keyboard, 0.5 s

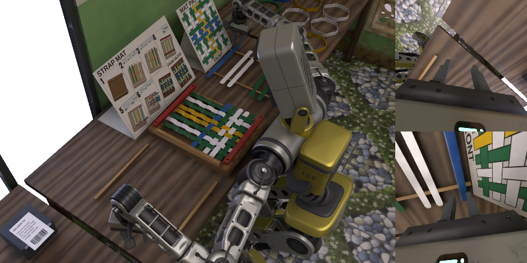R 185 1162 1543, 0 100 -1, -83 0 56, 25. L -178 1100 544, 0 100 0, -99 0 11, 50. Base. Camera 1206, 0 76 65, 100 0 0

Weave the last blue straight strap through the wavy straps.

R> f7 w7
